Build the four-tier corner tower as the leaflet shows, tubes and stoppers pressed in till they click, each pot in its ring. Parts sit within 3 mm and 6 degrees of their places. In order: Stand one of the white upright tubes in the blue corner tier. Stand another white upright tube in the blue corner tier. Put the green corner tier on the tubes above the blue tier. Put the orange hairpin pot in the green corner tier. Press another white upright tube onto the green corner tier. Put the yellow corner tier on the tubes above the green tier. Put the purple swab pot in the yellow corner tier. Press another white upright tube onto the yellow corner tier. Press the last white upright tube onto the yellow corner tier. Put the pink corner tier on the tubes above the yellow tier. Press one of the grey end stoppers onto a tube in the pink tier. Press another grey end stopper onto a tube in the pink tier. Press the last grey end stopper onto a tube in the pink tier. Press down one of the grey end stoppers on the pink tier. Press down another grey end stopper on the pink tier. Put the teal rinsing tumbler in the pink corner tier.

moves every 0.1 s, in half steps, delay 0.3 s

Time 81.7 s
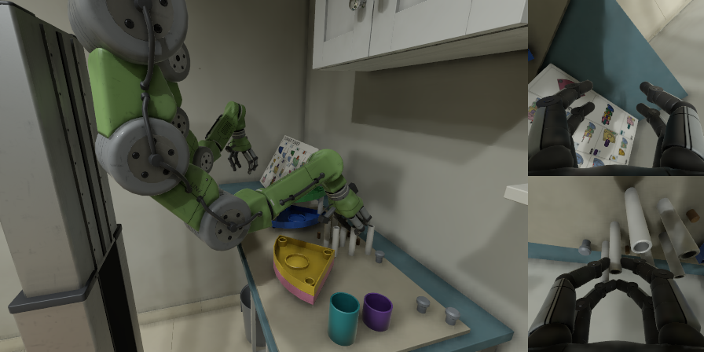C517 R565590421550582528449502586010t519487645i518512645m482505644r482496644e472549354 L471575529513598515418502557066t518541647i518459647m482459647r482541647e437548456

R498488499
R498486499
R497486497
R497486497
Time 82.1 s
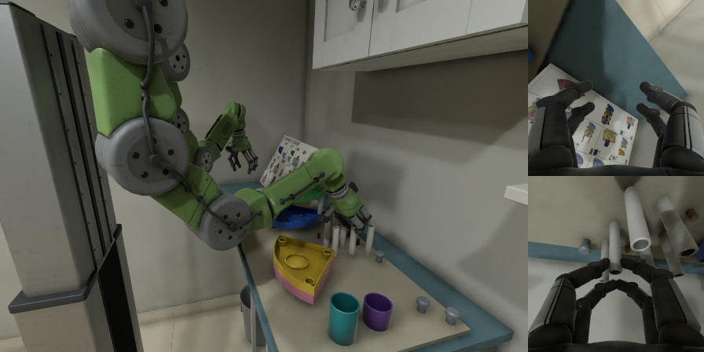C517 R564589422550582528449502586010t518487645i518512645m482505644r482496644e472549354 L471575529513598515418502557066t518541647i518459647m482459647r482541647e437548456

R499486497
R501486498
R501486496
R501486496
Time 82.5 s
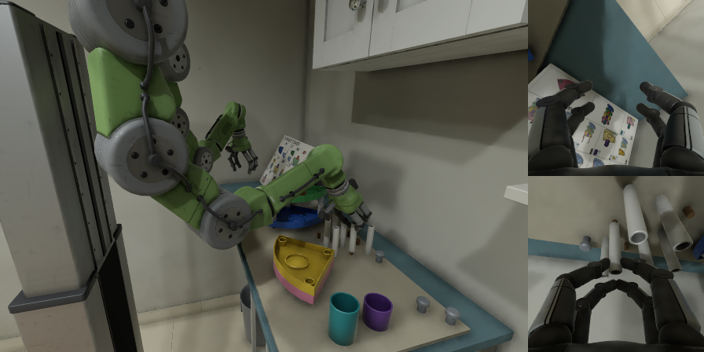C517 R564587421550582528449502586010t518487645i518512645m482505644r482496644e472549354 L471575529513598515418502557066t518541647i518459647m482459647r482541647e437548456

R499486497
R497488497
hold
hold
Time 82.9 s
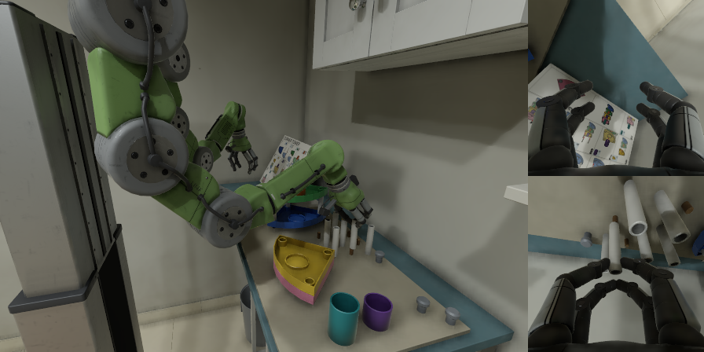C517 R565584421550582528449502586010t518487645i518512645m482505644r482496644e473548355 L471575529513598515418502557066t518541647i518459647m482459647r482541647e437548456

hold
R497478503498498499500
R491454507498494499500
R478430518500490500500
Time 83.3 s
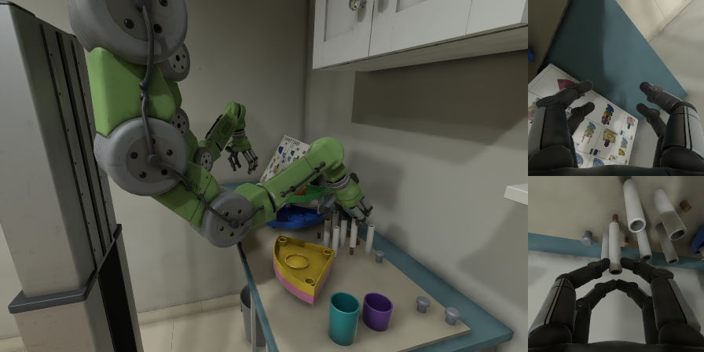C517 R564583421550582528449502586010t518487645i518512645m482505644r482496644e473548355 L471575529513598515418502557066t518541647i518459647m482459647r482541647e437548456

R463420529500488500500
R448420540500488500500
R437430549500486500500
R435440554500486500500
